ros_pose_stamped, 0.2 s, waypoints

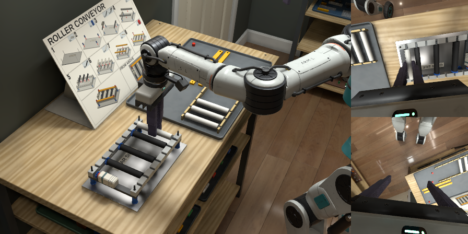R 439 33 1103, 0 0 -100, 0 100 0, 128. L 302 656 884, 0 0 -100, -53 85 0, 17. Base. Camera -530 1118 1732, 65 -41 -64, -51 -86 4
right_pose: {position: {x: 0.4395, y: 0.0330, z: 1.1027}, orientation: {x: 0.000, y: -1.000, z: 0.000, w: 0.000}}
right_gripper: {position: 0.1280}
left_pose: {position: {x: 0.3023, y: 0.6556, z: 0.8839}, orientation: {x: 0.274, y: -0.962, z: 0.002, w: 0.000}}
left_gripper: {position: 0.0167}
base: {forward: 0.0000, left: 0.0000, turn_left: 0.000}

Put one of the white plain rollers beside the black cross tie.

right_pose: {position: {x: 0.4392, y: 0.0329, z: 1.1024}, orientation: {x: 0.000, y: -1.000, z: 0.000, w: 0.000}}
left_pose: {position: {x: 0.3024, y: 0.6555, z: 0.8772}, orientation: {x: 0.274, y: -0.962, z: 0.002, w: -0.001}}
left_gripper: {position: 0.0000}
base: {forward: -0.0002, left: 0.0000, turn_left: 0.000}
